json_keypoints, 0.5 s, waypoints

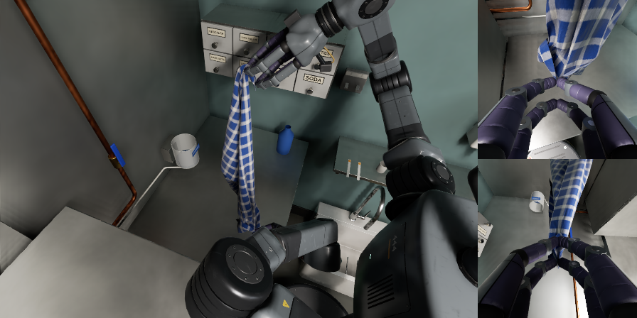R 515 -292 749, 70 10 -71, -14 99 0, 0, tips 22 -5 177, 22 8 178, -22 9 176, -22 -10 177. L 403 -126 200, 74 -21 -64, -27 -96 0, 0, tips 22 7 177, 22 -11 178, -22 -6 176, -22 6 176. Camera 364 235 1078, 22 -60 -77, -93 -36 1
{"right": {"points": [431.3, -304.1, 834.0, 516.5, -302.1, 748.8, 513.6, -282.3, 748.8], "thumb": [22.2, -4.7, 176.7], "index": [22.1, 7.6, 177.9], "middle": [-22.1, 9.0, 176.4], "ring": [-22.1, -10.2, 176.6]}, "left": {"points": [314.3, -101.2, 277.1, 400.4, -135.8, 200.3, 405.7, -116.5, 200.3], "thumb": [22.3, 7.1, 177.2], "index": [22.1, -11.2, 177.6], "middle": [-22.1, -6.3, 175.9], "ring": [-22.1, 6.3, 176.0]}}

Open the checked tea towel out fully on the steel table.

{"right": {"points": [431.1, -304.5, 834.3, 516.5, -302.6, 749.3, 513.6, -282.7, 749.3], "thumb": [22.2, 21.9, 161.0], "index": [22.1, -32.4, 153.0], "middle": [-22.1, -27.0, 155.4], "ring": [-22.1, 26.6, 154.7]}, "left": {"points": [312.9, -100.4, 278.0, 399.1, -134.3, 201.0, 404.3, -115.0, 200.9], "thumb": [22.1, -21.3, 161.3], "index": [22.1, 28.8, 153.6], "middle": [-22.1, 28.0, 154.4], "ring": [-22.1, -28.0, 154.4]}}
